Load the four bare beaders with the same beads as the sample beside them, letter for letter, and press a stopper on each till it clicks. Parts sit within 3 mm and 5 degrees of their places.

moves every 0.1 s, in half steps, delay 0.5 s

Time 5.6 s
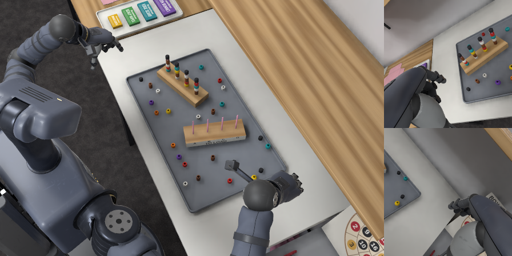C558 R548761362500600500572500570096t515488623i521606624m504606625r487607622l472604602e510739271 L424764483500600500428500430066t515508624i516399625m506456574r490460568l479461561e351772483

L596526547498494494500t500489500i500512500
L594528547498494494500t500491500i500505500
L593532545495494493500t500497500i500504500
L591536546497494492500t500498500i499502500
L590542545497494492500t500501500i499501500
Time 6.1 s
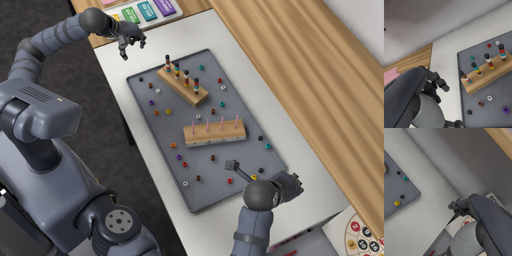C558 R548761362500600500572500570096t515488623i521606624m504606625r487607622l472604602e510739271 L449769495503600496432499427032t515486624i516422625m506456574r490460566l479461559e364765488

L589546543497492492500t500495499i500505499m500500499r500500499l500500499
L586552543498492494500t500499500i500501500m500500501r501500500l501500500
L582558540498494494500t500495499i500505499m500500499r500500499
L575568538498494494500t500500501i500499500m500500501r500500501l500500501
L566576532498494494500t500495499i500505499m500500499r500500499l500500499
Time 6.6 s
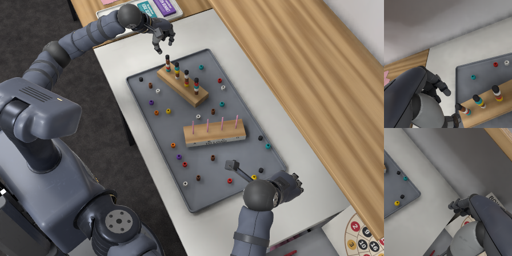C558 R548761362500600500572500570096t515488623i521606624m504606625r487607622l472604602e510739271 L474778507508599493436499424021t515479624i515429625m506457574r490460566l479461559e383769487

L554586525497494495500t500501501i500498501m500500501r500500501l500500501
L537584518497496495500t500501500
L519570509499498496500l500500501
L508546504500498497500
L501522502
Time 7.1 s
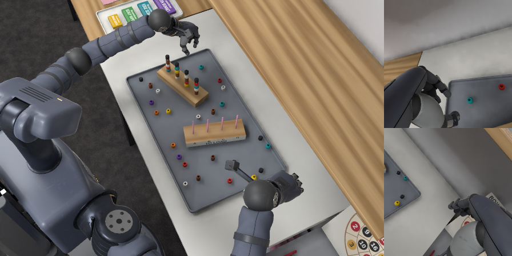C558 R548761362500600500572500570096t515488623i521606624m504606625r487607622l472604602e510739271 L495794517513599490440500420016t515475624i515432625m506457574r490460566l479461559e400772481

hold
hold
hold
L502516496
L505534494
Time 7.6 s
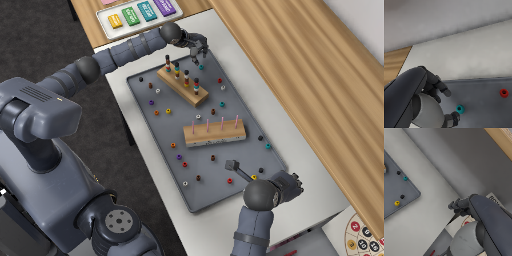C558 R548761362500600500572500570096t515488623i521606624m504606625r487607622l472604602e510739271 L500809520515598488442499419018t515476624i515430626m506457574r490460566l479461560e404776478

L505542494
L502536499t500496500i500505500
L500526500t500495500i500506500
L500514500t500495500i500506500
L500506500t500496500i500506500
Lt500496500i500506500
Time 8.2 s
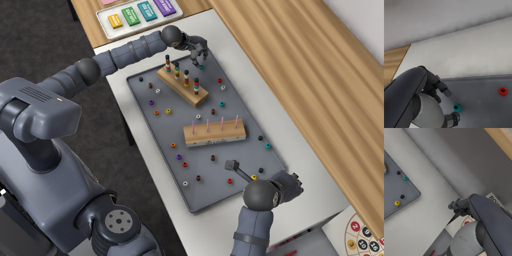C558 R548761362500600500572500570096t515488623i521606624m504606625r487607622l472604602e510739271 L501814519515598489442500419018t515476624i515430626m506457574r490460566l479461560e404779476

Li501506500
Lt500499500i500504499
L499498498t500495498i501507497m500500498r500500498l500500498
L499486498m500500497r500500497
L502472496t500492498i501507498l501500497
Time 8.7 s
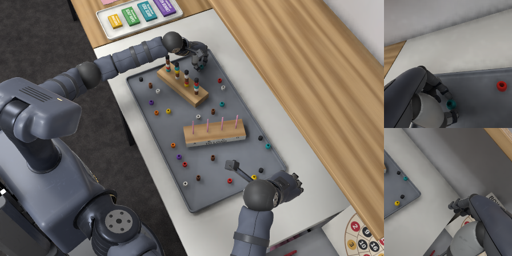C558 R548761362500600500572500570096t515488623i521606624m504606625r487607622l472604602e510739271 L501818519515598489442500419008t515470624i515437626m506457574r490460566l479461560e404780475

L511460473i501506499m500500497r500500497
L521458446m500500497r500500497l501499497
L531456425t501494499m500500497r500500497
L537454413
L538454408i501507498m500500497r500499498l500499498
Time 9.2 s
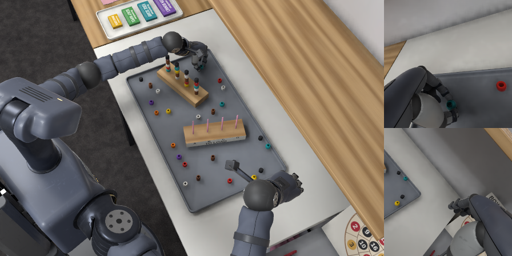C558 R548761362500600500572500570096t515488623i521606624m504606625r487607622l472604602e510739271 L501817519515598489442500419007t515470624i516440625m506456573r490460565l478461559e404780476

L538458408500500500500
L536460409e539490483
L536460409e542486480
L536460409e546484475
L538462408
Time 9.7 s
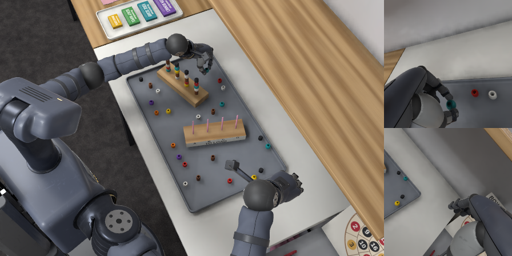C558 R548761362500600500572500570096t515488623i521606624m504606625r487607622l472604602e510739271 L508805502516598489442500418007t515470624i516440626m506456569r490460561l479460555e410779473

L538464408
L537464406
L537468406e551476462
L536472412e545462474
L528484432e532458487
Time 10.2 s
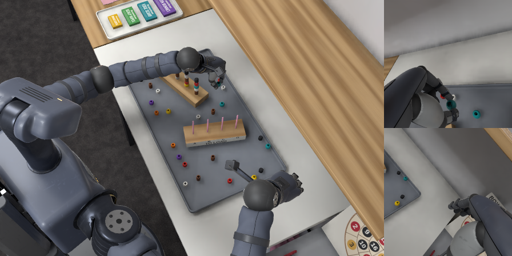C558 R548761362500600500572500570096t515488623i521606624m504606625r487607622l472604602e510739271 L518794477516598489442500418007t515470624i516440626m506456567r490459559l479459553e421776467

L518494456e520468493
L508498477e509484496
Le502496499
hold
hold
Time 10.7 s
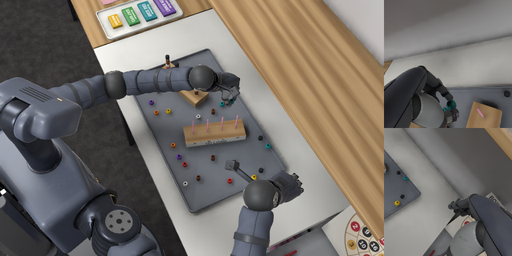C558 R548761362500600500572500570096t515488623i521606624m504606625r487607622l472604602e510739271 L527786455516598489442500418007t515470624i516440626m506456567r490459559l479459553e432770459

L508510494e503492500
L513518491e506484501
L510518493e502486503
L503518498e497492507
L500520500e495500506
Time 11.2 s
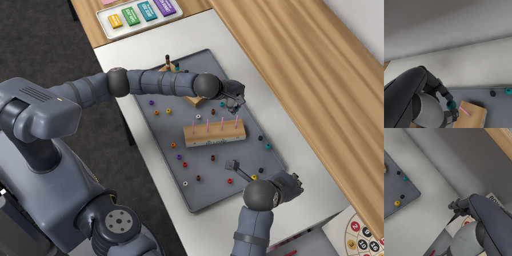C558 R548761362500600500572500570096t515488623i521606624m504606625r487607622l472604602e510739271 L529785448516598489442500418007t515470624i516440626m506456567r490459559l479459553e435766458

L498522501e495502506
L500534500e492510503
L500546500e493518500
L499560498
L498564501t500495499i500505499
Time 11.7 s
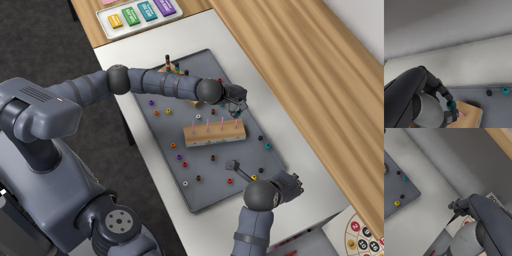C558 R548761362500600500572500570096t515488623i521606624m504606625r487607622l472604602e510739271 L531790447515598489442500418007t515470624i516440626m506456567r490459559l479459553e435763459

L500558500t500498500i500502500
L500544500t500501500i500499500
L499526498t500502500i500498500
L500512500t500503500i500497500
Lt500504500i499496500
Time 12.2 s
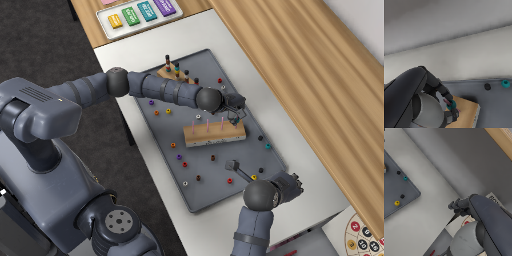C558 R548761362500600500572500570096t515488623i521606624m504606625r487607622l472604602e510739271 L531802447515598489442500418007t515470624i516440626m506456567r490459559l479459553e434767459

L500502500t500505500i500492500m500500502r500500502l500501502
Lt500503499i500494499m500499504r500501504
Lr500501504
Lm500499503r500500504l500500502
L499496498m500500502r500500502
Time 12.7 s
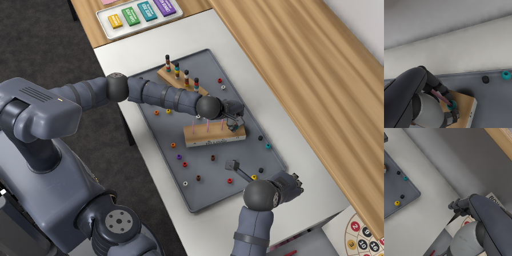C558 R548761362500600500572500570096t515488623i521606624m504606625r487607622l472604602e510739271 L531811447515598489442500418012t515473625i515437626m506456567r490459559l479459553e432772458

L499474498m500500502r500500502l500500502
L498448501t500500501l500500502
L500424500m500500502
L500412503t500498500i500502500m500501502l501501502e512452511
L496424512t500496499i500504499l501501501
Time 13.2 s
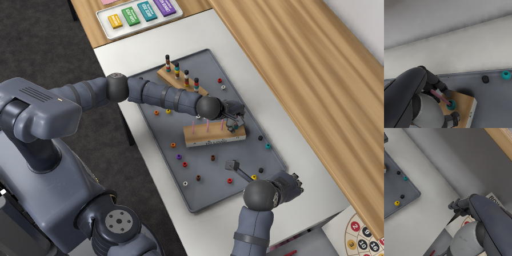C558 R548761362500600500572500570096t515488623i521606624m504606625r487607622l472604602e510739271 L531811447515598489442500418018t515476624i516431625m507455571r490460565l478460557e432772458

L492452530500498500500t500498500i500501500
L485490559500494500500t500496500i500502500
L480518583500492500500t500493499i500505499m500500497r500499498l500500498
L476536592500492500500t500501500i499500500m499500500r499500500l500500501
L476540592500492500500m500500501l500500501
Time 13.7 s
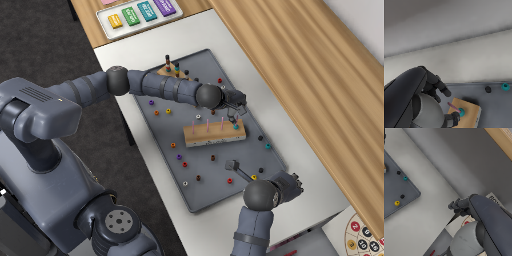C558 R548761362500600500572500570096t515488623i521606624m504606625r487607622l472604602e510739271 L531792448516598489442500418015t515475624i516432625m507456574r490460566l479461559e434763460

L478542591500490500500m500500502e467510526
L478540591500490500500r500500501
L478540591500490500500
L477540589500490500500
L479534588502492499500
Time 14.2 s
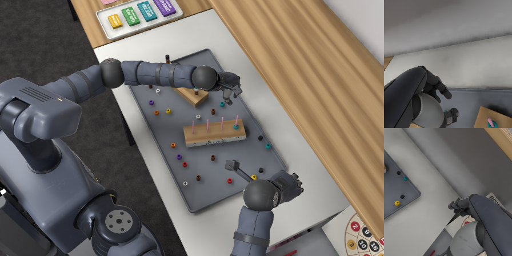C558 R548761362500600500572500570096t515488623i521606624m504606625r487607622l472604602e510739271 L526796468516598490448500415012t515472624i515434625m506457573r490460565l479461559e427766467

L479526585502492499500
L482516569
L487508548500496500500
L494502523
hold
